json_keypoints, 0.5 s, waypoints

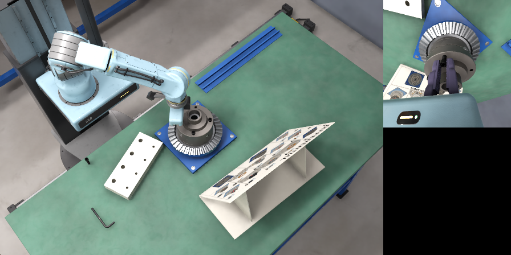R 519 164 146, 0 0 -100, -71 71 0, 12. Base. Camera 1176 -290 1453, -39 30 -87, 66 75 -4
{"arm": {"points": [518.8, 163.6, 265.8, 530.6, 152.5, 145.8, 508.0, 175.1, 145.8]}, "base": [0.0, 0.0, 0.000]}

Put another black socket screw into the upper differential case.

{"arm": {"points": [517.7, 163.7, 258.1, 527.7, 154.5, 138.1, 508.7, 173.4, 138.1]}}
